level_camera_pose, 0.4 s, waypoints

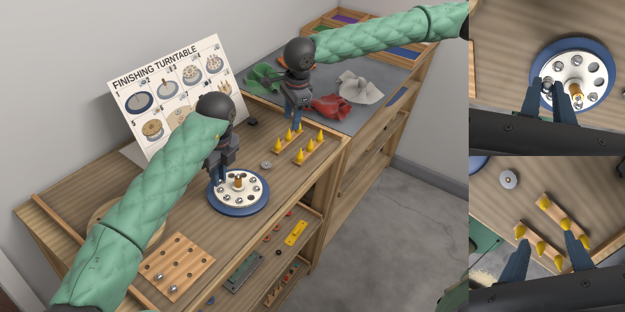R 169 628 856, 0 100 0, -28 0 96, 48. L -41 659 645, 0 100 -1, 63 1 78, 17. Camera 761, 0 67 74, 100 0 0
R542657464500600500472500596048 L490665411500600499563501578017

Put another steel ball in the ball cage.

L504666428500600500558501581000
